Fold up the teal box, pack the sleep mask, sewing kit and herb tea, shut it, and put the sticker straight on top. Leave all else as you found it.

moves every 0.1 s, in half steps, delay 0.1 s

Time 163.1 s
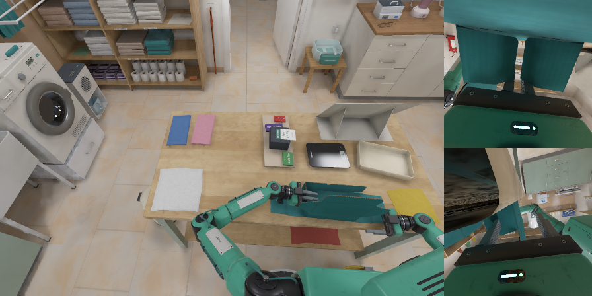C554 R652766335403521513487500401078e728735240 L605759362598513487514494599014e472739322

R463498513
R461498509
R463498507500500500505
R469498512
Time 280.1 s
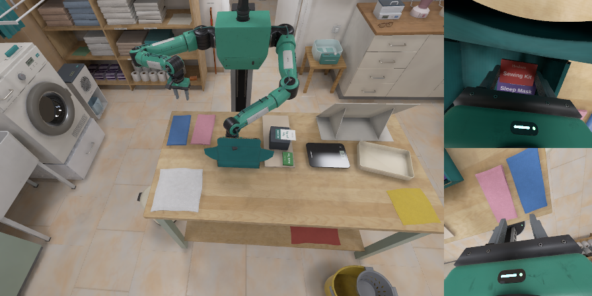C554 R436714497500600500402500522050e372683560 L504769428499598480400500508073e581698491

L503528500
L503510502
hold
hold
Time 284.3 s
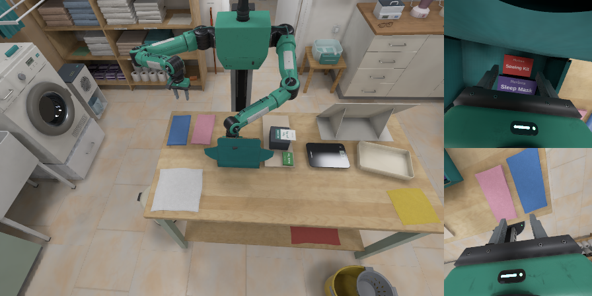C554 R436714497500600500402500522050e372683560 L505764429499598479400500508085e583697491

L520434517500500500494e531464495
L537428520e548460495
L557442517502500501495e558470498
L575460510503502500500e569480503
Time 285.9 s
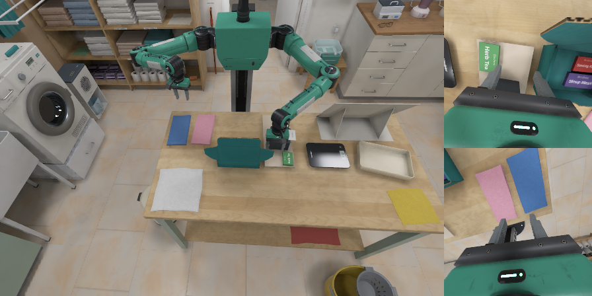C554 R436714497500600500402500522050e372684560 L567753428498599485401500513070e635689501

L585526492
L575538493e527514520
L561550495e518516513
L534534498
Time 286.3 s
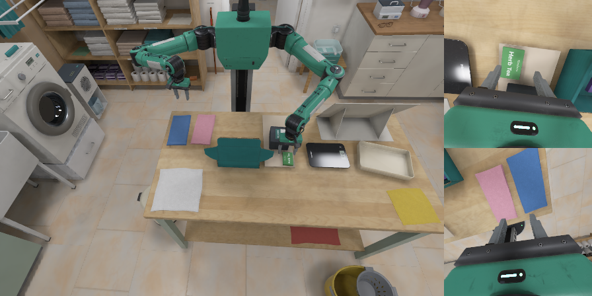C554 R437714497500600500402500522050e372684560 L581760426498599486401500513070e641692504

L514512501
L502496501
hold
hold
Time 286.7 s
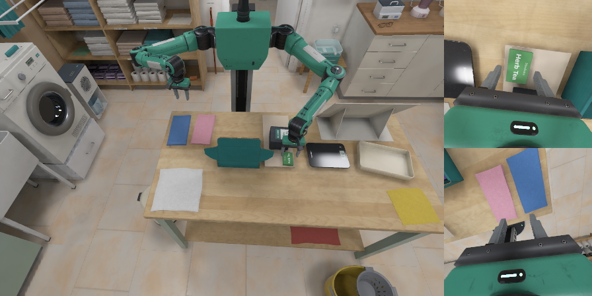C554 R436714497500600500402500522050e372684560 L584763426498599486401500513070e643693506

hold
L499500502
hold
L499498502
hold
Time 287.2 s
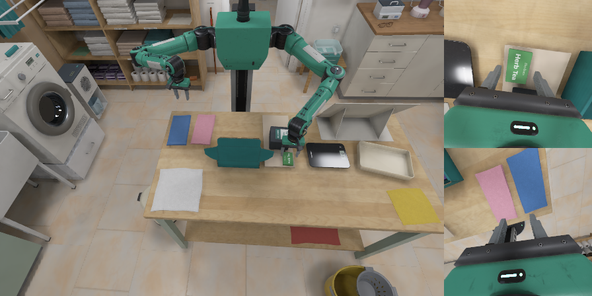C554 R436714497500600500402500522050e372684560 L584763426498599486401500513070e643693505

hold
hold
L500518503500500500503
L499536504
L499538504
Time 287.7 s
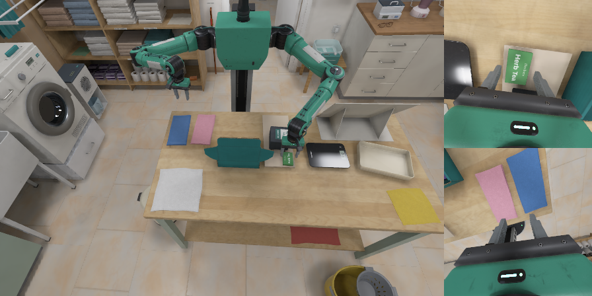C554 R436714497500600500402500522050e372684560 L583766426498599486401500513073e642694505

L500528503500500500494
L500520503
L500514503
hold
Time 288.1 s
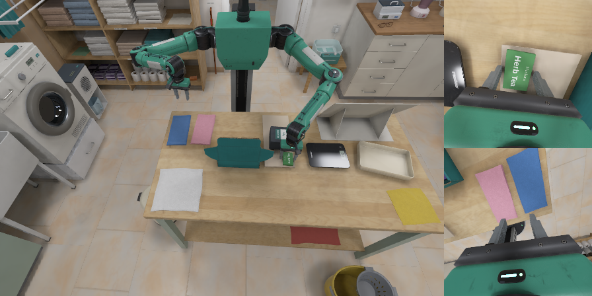C554 R437714497500600500402500522050e372684560 L583772426499599487401500513067e641697505

hold
L502498501499500502481
hold
L500500503500500500500
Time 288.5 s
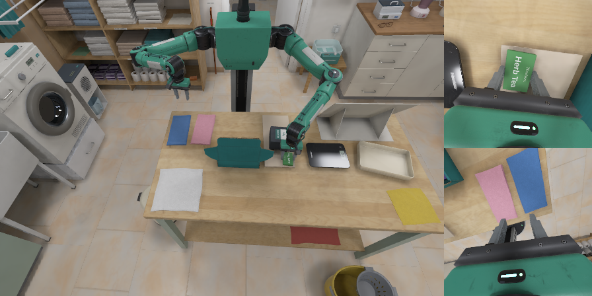C554 R436714497500600500402500522050e372684560 L583772426498599486401500513055e641698505

L500500503
hold
hold
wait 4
R525508483497498500500 L496468502
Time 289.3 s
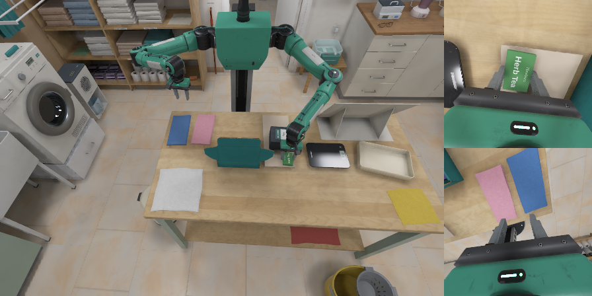C554 R436714497500600500402500522050e372684560 L583772426498599487401500513054e641698505

R547520463494498501503 L488438503
R559526454494498501503 L469432505e488468489
R557524455494498501495 L449446510500498500500
R555524456494496501500 L437450511
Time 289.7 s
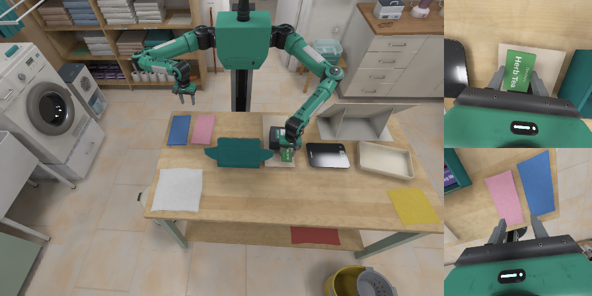C554 R446719489499600497402500520053e377686552 L579762427498599486401500513054e641694505

R553524457494496501500 L436454513500498500500
R553524457494498501500 L435456512
R555524458494498501500 L431464514500498500500
R556524457493498500500 L427474516500496500500e452488475
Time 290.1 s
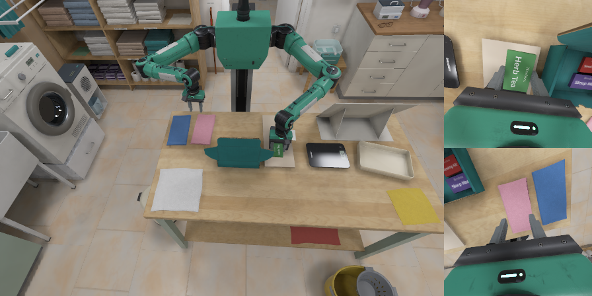C554 R458725478498600493402500518047e387689537 L563752429499599486401500511054e633689500

R555524456493498500500 L425482515e449490475
R555524456494496501503e545510451 L425484512500496500500e445494477
R556522457494496501497e549506454 L425486512e442498478
R558522458493498500500e549508456 L423496511499498502500e438504480
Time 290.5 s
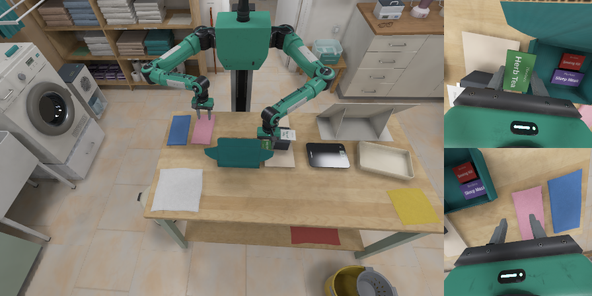C554 R470730468498599490401500516047e396691527 L546749432499599486400500508054e622687495

R555526458493498500496 L424512509e437512481
R546534457492496501500 L433526508e437518484
R538544458489494502500 L443534508e445522487
R532550459487492501500 L464550506e460528493
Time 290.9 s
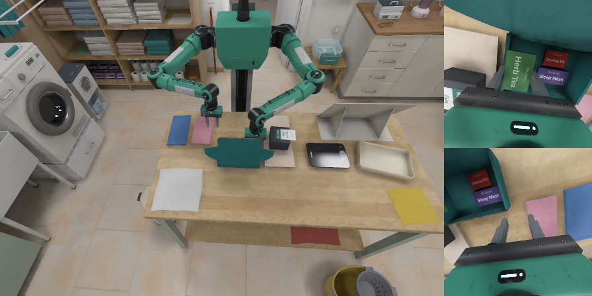C554 R479737460498599485401500514043e403694521 L533753433499599486400500508054e613689492

R530554462487492501497 L482568504
R527552460487494501500 L495574504
R524558463489494502500 L499574504
R514564471492496501500 L503552502
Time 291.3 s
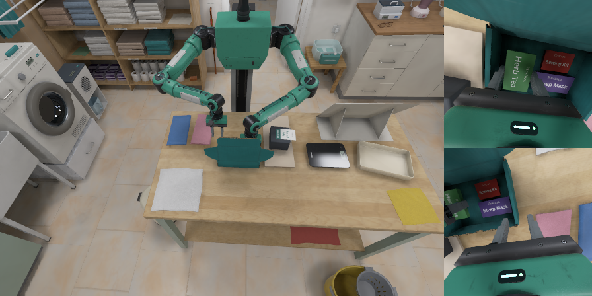C554 R486750450498597476400500508040e411701517 L529769434499599486400500508054e607698492

R504562481 L503532502
R499540492 L500512503
hold
hold
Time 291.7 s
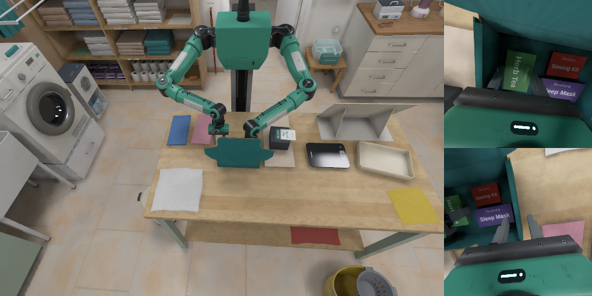C554 R486759447498597474400500508040e413705517 L529774434499599486400500508054e606701493

hold
hold
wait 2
R499498502
hold
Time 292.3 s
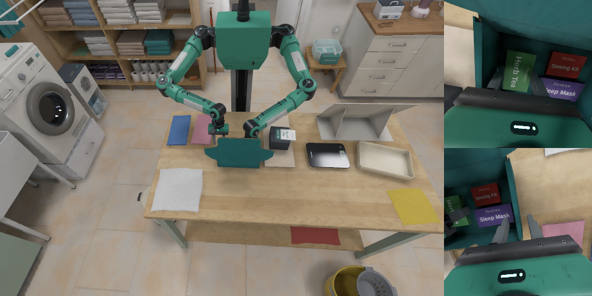C554 R486759447498597474400500508040e413705517 L529774434499599486400500508054e606701493

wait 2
L502500501
L502502501
L502504501
L502504501
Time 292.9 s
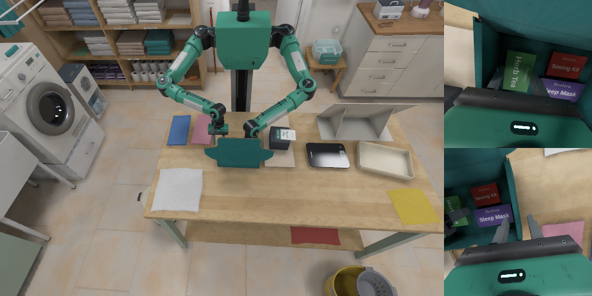C554 R486759447498597474400500508040e412705517 L529774434499599486400500508054e606701493

L502502501
L500502503
L500502503
L500504503
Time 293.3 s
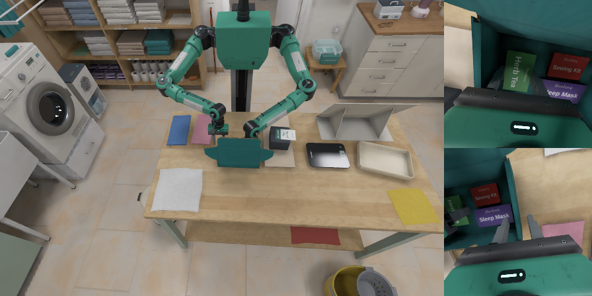C554 R486759447498597474400500508040e412705517 L530775433499599486400500508054e606702493

L500498503
hold
L502498501
hold
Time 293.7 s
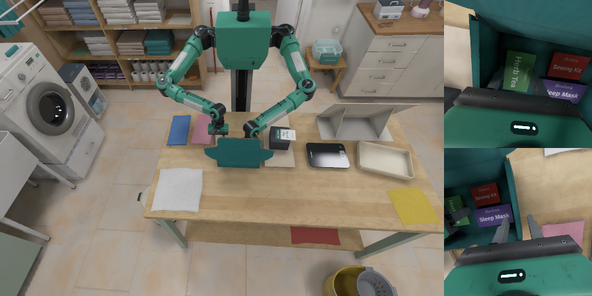C554 R486759447498597474400500508040e412705517 L529775434499599486400500508054e606702493

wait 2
R501518496500500500494 L502498501500500500514
R500540490500500500490 L502498501500500500506
R501548488
R500538493500500500470 L500492503
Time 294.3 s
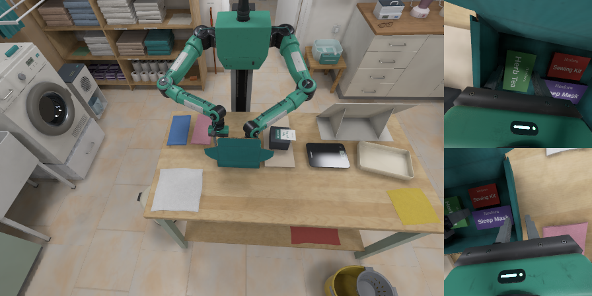C554 R486765445498597474400500508030e414708517 L530775433499599486400500508060e606702493

R502520497 L500466503
L502440504
R500506503 L502426504
L502424501501498498500
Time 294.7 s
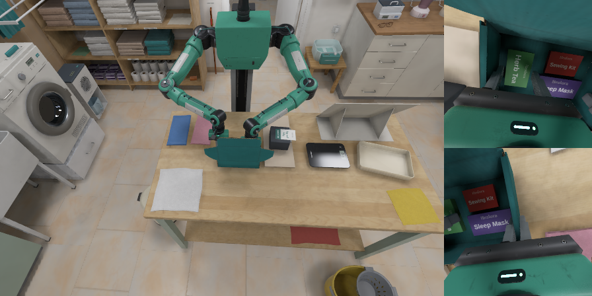C554 R486768444498597474400500508009e415709517 L530767434499599486400500508060e608697492

L500424503e499460494
L499430504
L500456503
L500484503
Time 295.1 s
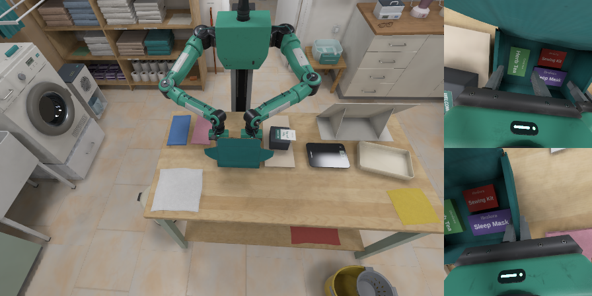C554 R486768444498597474400500508009e415709517 L530752434499599486400500507060e609690492

hold
hold
L534488500507490507500
L567476499515480513500
